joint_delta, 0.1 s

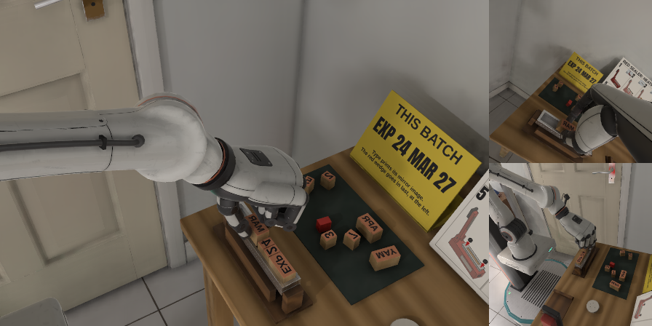R joints -6 -20 133 -14 35 -1, 498 54 856, 0 0 -100, 100 2 0, 6, tips 22 47 177, 23 86 178, 10 64 89, -14 61 80, -31 59 72. Torso joints 306. Base. Camera 228 -416 1528, 33 63 -71, 88 -47 0

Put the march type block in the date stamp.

R502501499502501496494t501510497i501490497m500500500r500500499l501500500 B500500500
